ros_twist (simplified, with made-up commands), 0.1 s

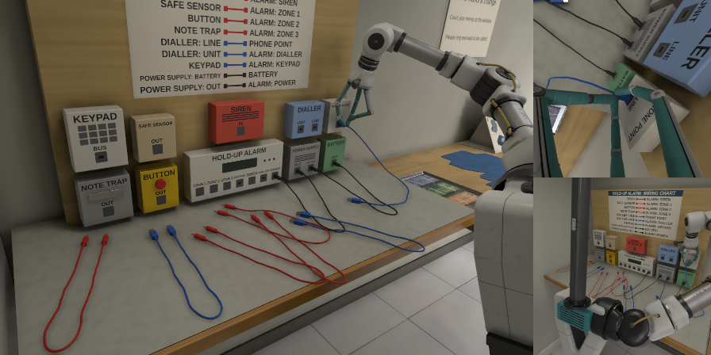R 701 -310 200, 33 -5 -94, 94 -12 33, 20, tips 0 -19 167, 6 -14 195, -6 -14 194. Base. Camera -26 717 495, 67 -63 -39, -67 -74 5

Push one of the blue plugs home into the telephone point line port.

twist: {linear: {x: -0.076, y: 0.008, z: -0.001}, angular: {x: 0.00, y: 0.00, z: 0.00}}
gripper: {position: 0.005}
thumb: {thumb_x: 0.000, thumb_y: 0.000, thumb_z: 0.000}
index: {index_x: 0.000, index_y: 0.000, index_z: 0.000}
middle: {middle_x: 0.000, middle_y: 0.000, middle_z: 0.000}
cmd_vel: {linear: {x: 0.000, y: 0.000}, angular: {z: 0.00}}
